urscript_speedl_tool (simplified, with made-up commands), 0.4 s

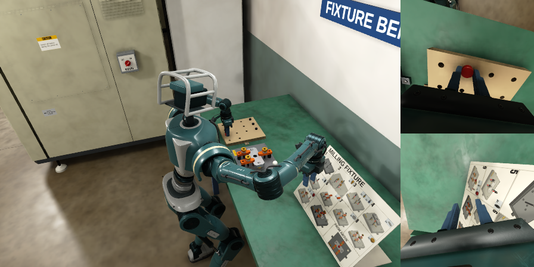R 370 902 868, 0 100 0, 81 0 59, 38. L 60 1047 1478, 1 100 0, -18 0 98, 27. Base. Camera 1085, -6 57 82, 99 11 0

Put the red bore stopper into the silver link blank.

right: speedl(in_tool([0.000, 0.000, 0.000, 0.00, 0.00, 0.00]), a=5)
right: rq_move(167)
left: speedl(in_tool([-0.001, -0.005, -0.112, 0.00, 0.00, 0.00]), a=5)
left: rq_move(255)
set_base([0.000, 0.000, 0.000])
